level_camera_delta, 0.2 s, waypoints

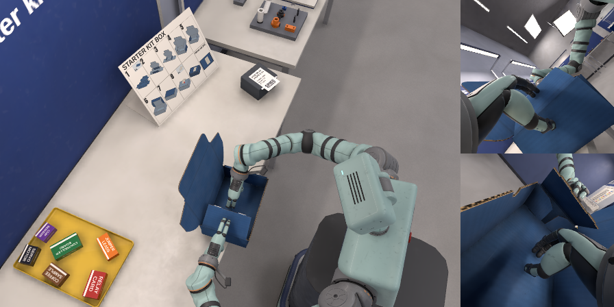R 22 1322 582, -2 100 -3, -44 -4 -90, 24, tips 13 21 104, 18 58 105, 3 58 106. L -14 1252 444, 24 63 74, -19 78 -60, 60, tips 13 -3 104, 18 -76 105, 4 -76 105. Base. Camera 2137, 0 86 51, 100 0 0

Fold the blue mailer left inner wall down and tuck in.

R500506500499500500498t500502500i500500500m500500500 L502504508483500505499t500500500i499501500m499498501 B500500500
